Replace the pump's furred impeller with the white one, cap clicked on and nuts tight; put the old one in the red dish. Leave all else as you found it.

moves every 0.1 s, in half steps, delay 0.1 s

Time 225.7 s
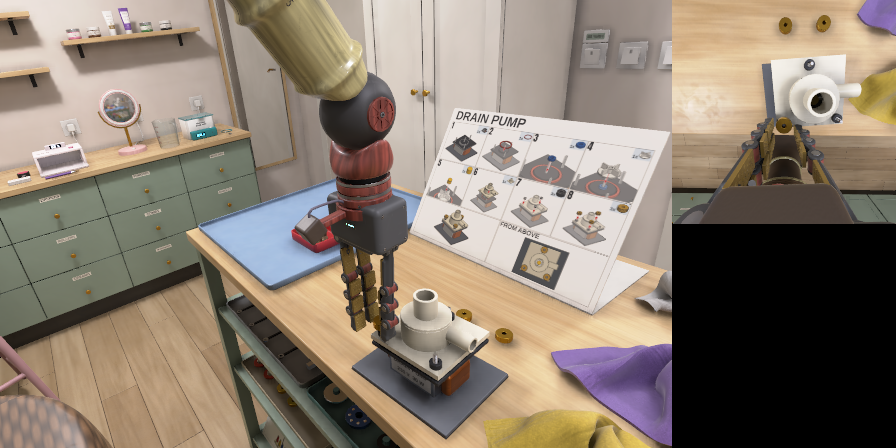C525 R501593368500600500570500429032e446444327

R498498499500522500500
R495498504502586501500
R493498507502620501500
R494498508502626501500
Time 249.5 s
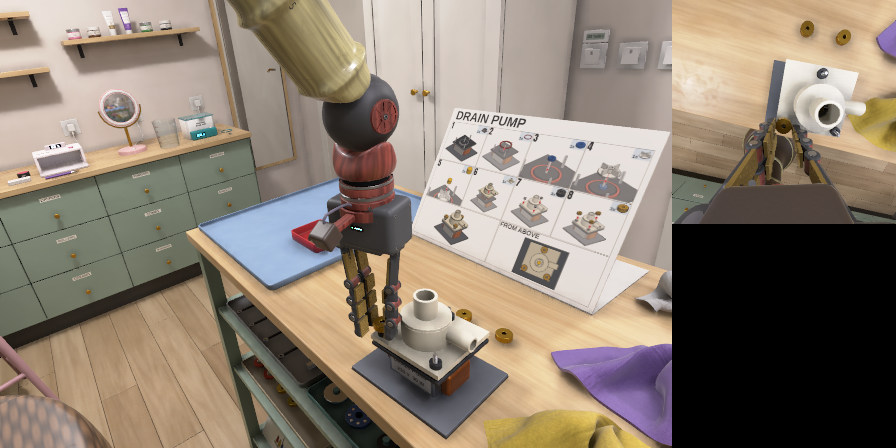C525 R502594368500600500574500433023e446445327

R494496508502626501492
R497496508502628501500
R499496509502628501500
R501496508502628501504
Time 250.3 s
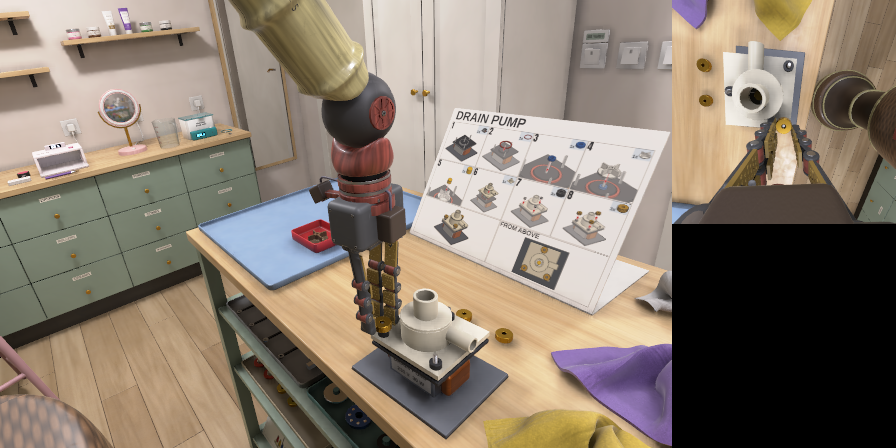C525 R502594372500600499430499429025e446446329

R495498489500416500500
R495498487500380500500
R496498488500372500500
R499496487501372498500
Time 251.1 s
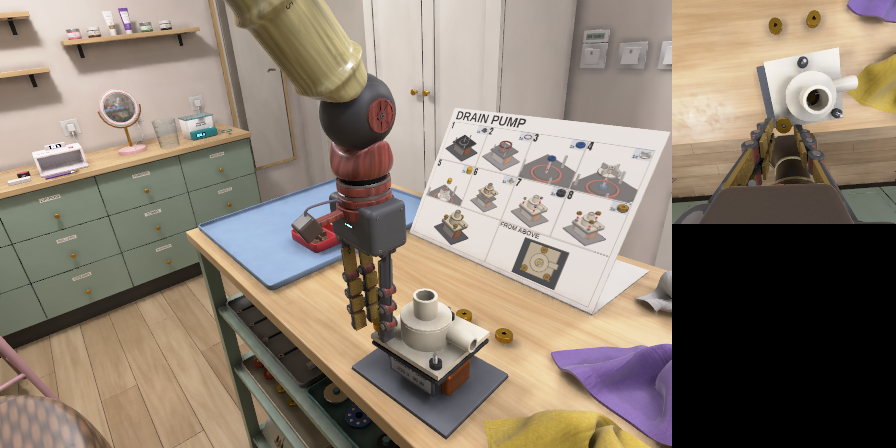C525 R501593369500600500554500416032e445445327

R502498494500448500500
R497496500500522500500
R492496504500586500500
R493496507500620500500
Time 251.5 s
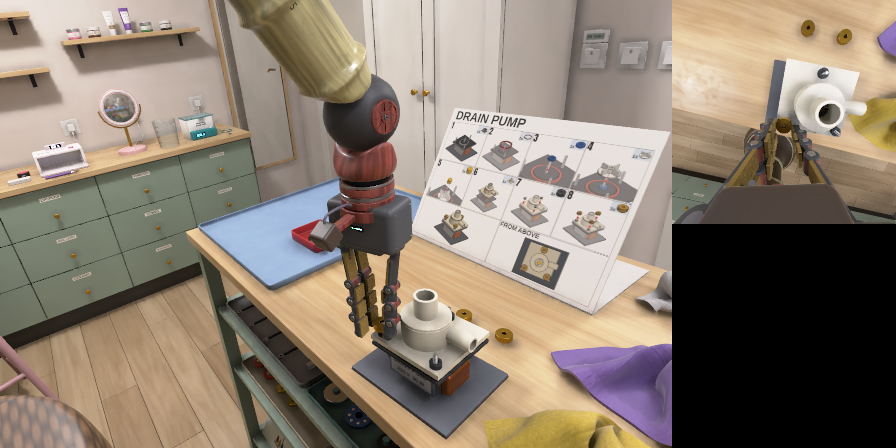C525 R502594368499600500575501433023e446445327

R494496508500628500492
R499496509502628501500
R500496507503628500500
R503496507503626500504
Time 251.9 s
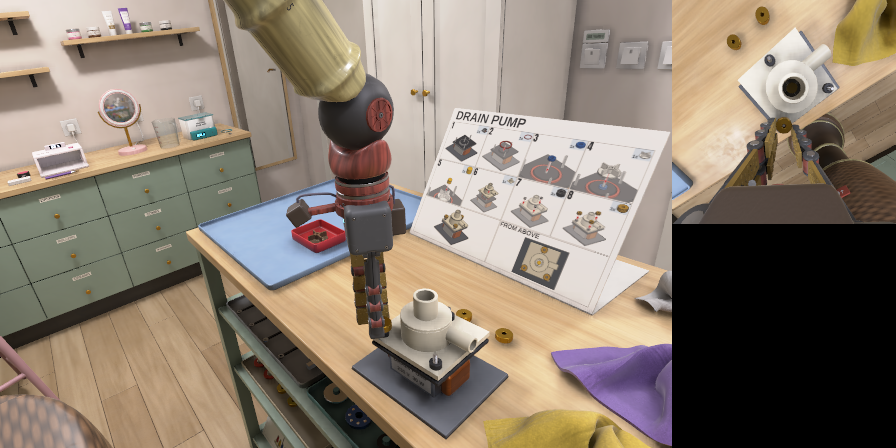C525 R501594370500600499507499400022e446445328

R504496505503622500515
R505496503502594501510
R503496500503560500500
R501496498503528500500
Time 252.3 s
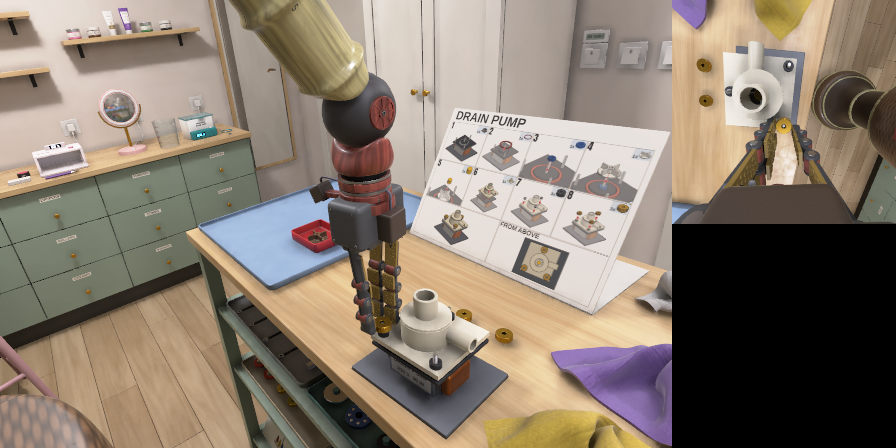C525 R502594372500600499433499426024e446446329

hold
hold
hold
hold
hold
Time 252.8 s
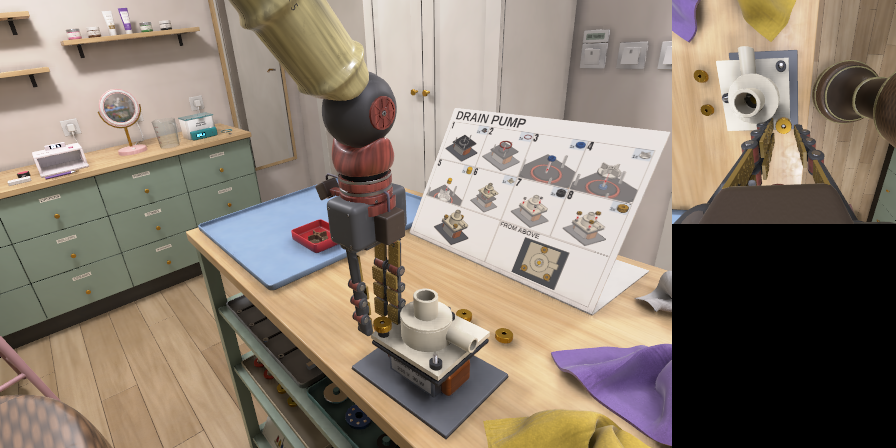C525 R502594372500600500424500435032e446446329

R496498495500454500500
R494498491498410499500
R494498488498386499500
R495496489500384500500
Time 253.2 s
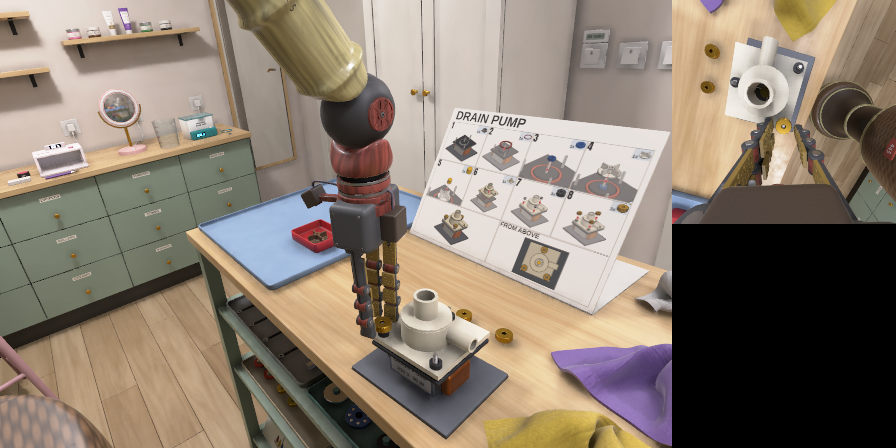C525 R501594371500600500455500411032e446446329

R498496489500384500500
R501498488500384500500
R504498488501384498500
R505498489501388498500
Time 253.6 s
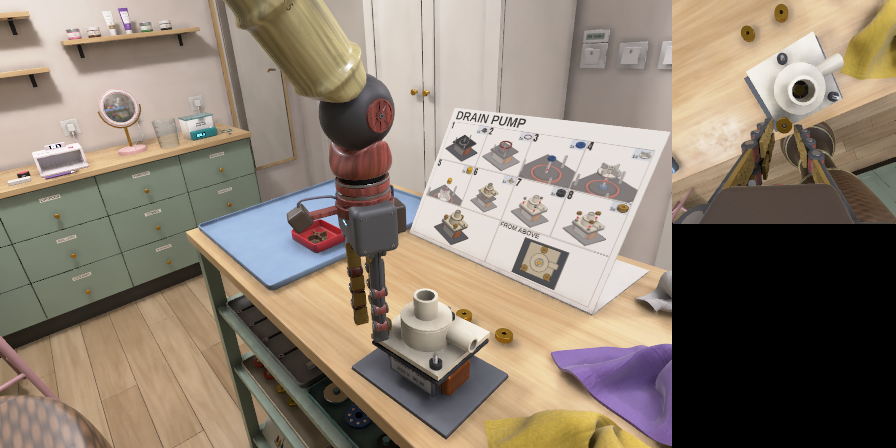C525 R501594369499600500534500406032e446445328

R504496491498412499500
R502496494498438499486
R502496497500456500500
R502498497500472500500
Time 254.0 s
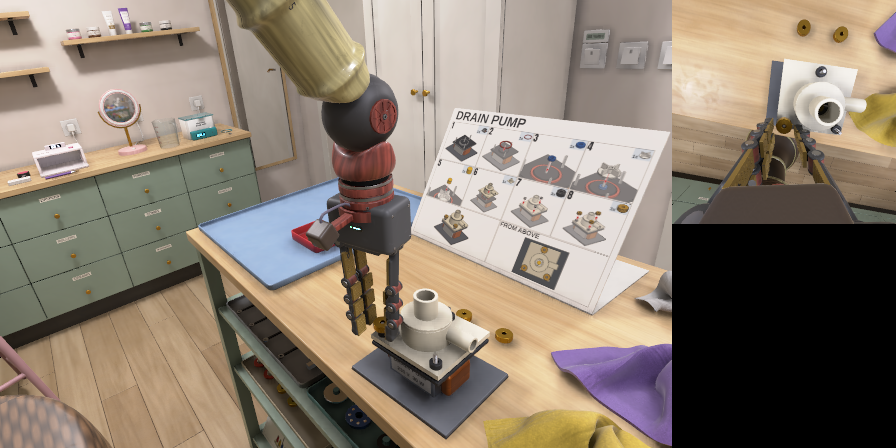C525 R502594368500600500579500439032e446445327

R498498499500526500500
R493496503500584500500
R493496507500620500500
R494496508502628501492
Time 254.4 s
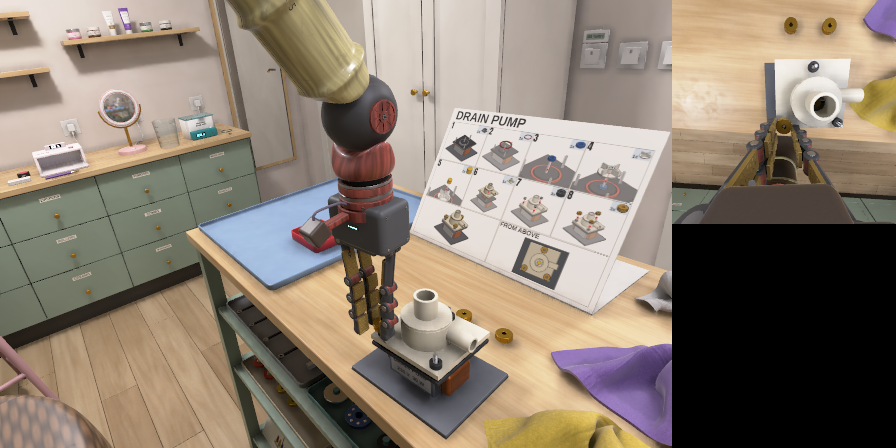C525 R502594368500600500567500426023e446445327

R497496508502628501500
R499496509502628501500
R501496508502628501504
R503496507503622500514
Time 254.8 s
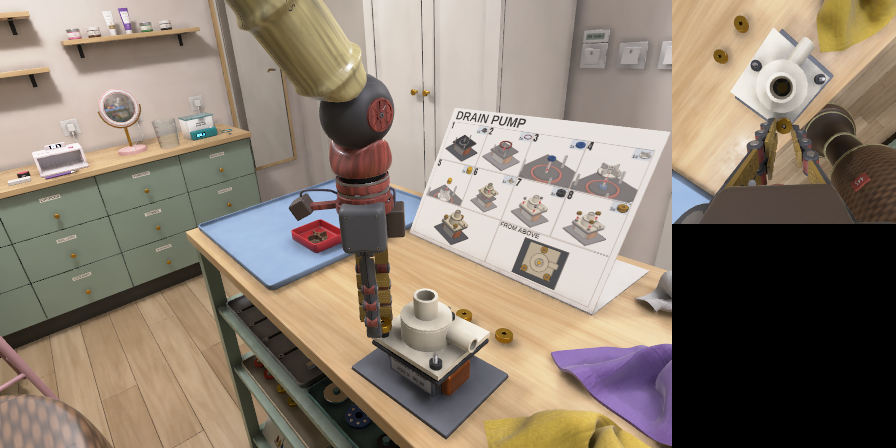C525 R501594371500600499473499404022e446445328

R502496504503592500510
R502496501503558500500
R501496498502528501500
hold
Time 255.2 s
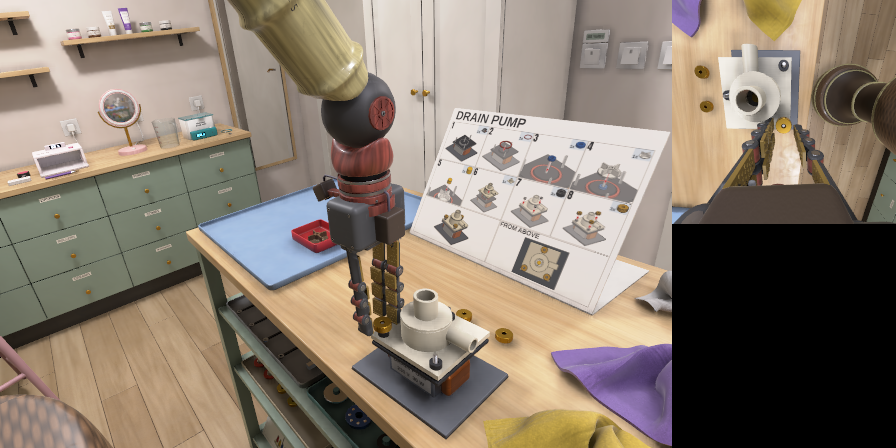C525 R502594372500600500425500434033e446446329

hold
hold
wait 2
R498476499
R501452498
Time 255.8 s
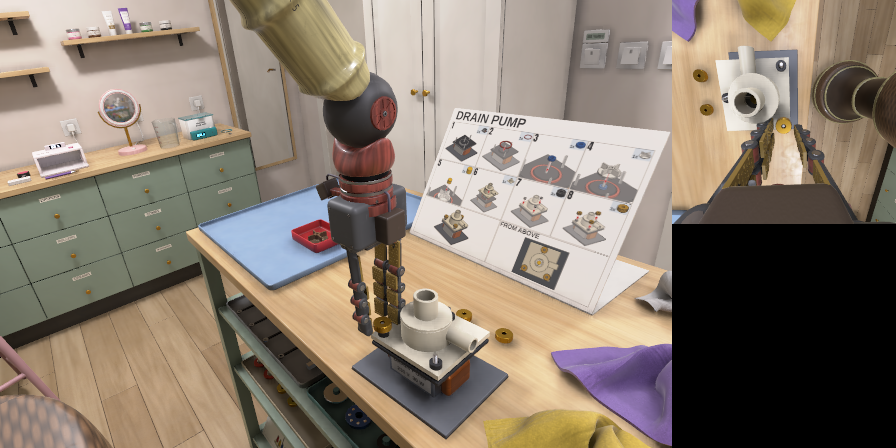C525 R502594372499600500424500435032e446446329

R508432499501490498500
R520430499500478500503
R541442504500458500500
R560458508498440499500
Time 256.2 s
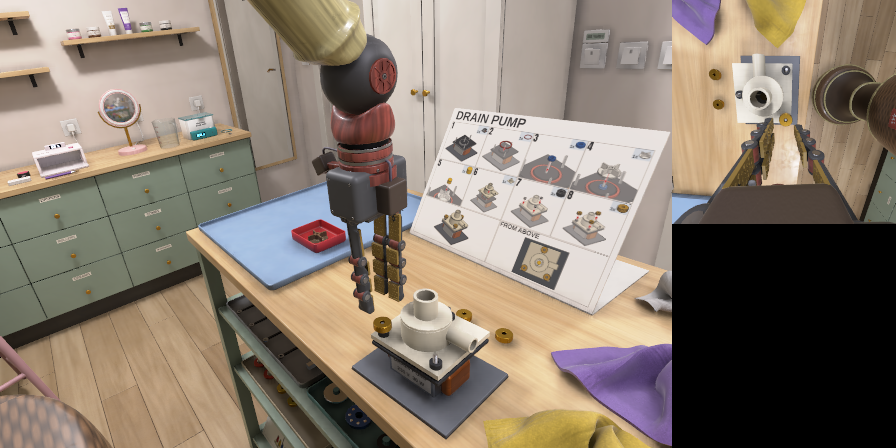C525 R503583372500600501429500430032e442441325

R571476510498428499500
R574484510500424500500
R572494509500424500500
R570500508500424497500
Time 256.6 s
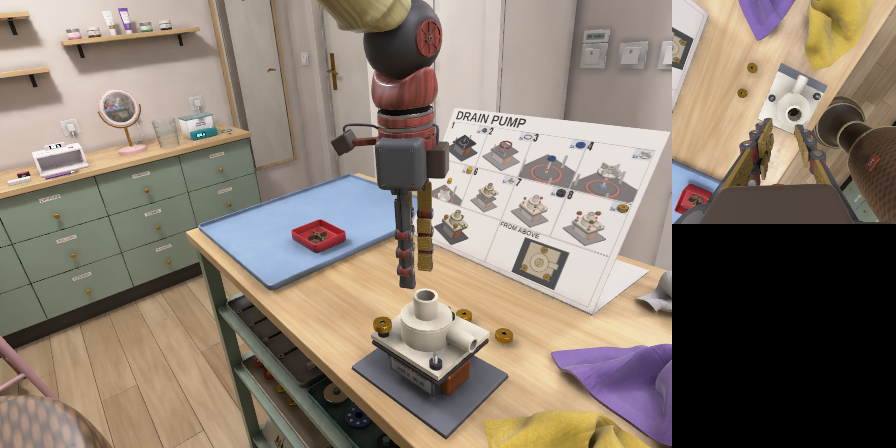C525 R517577375499600500468500405035e448443327

R569508509500424497500
R569516509500424497500
R569526509501426498500
R568538508501428498500
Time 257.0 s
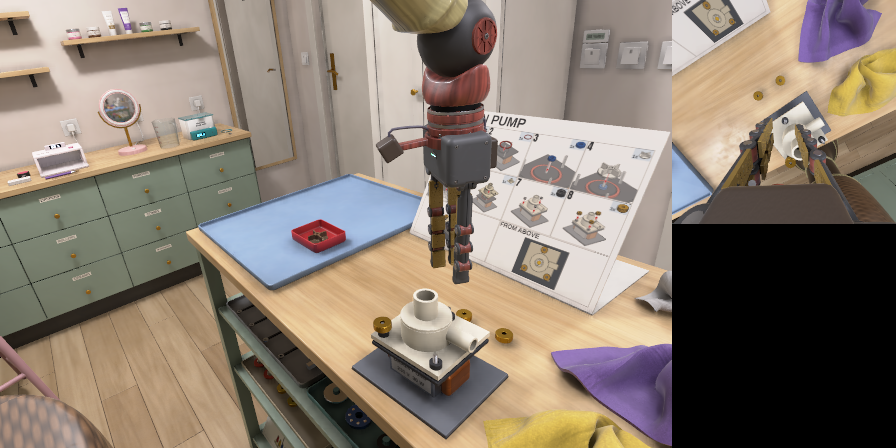C525 R531579377499600500521500402035e458450330

R562552509501432498500
R556566507500440497500
R543580505500452497500
R529588503500466497500
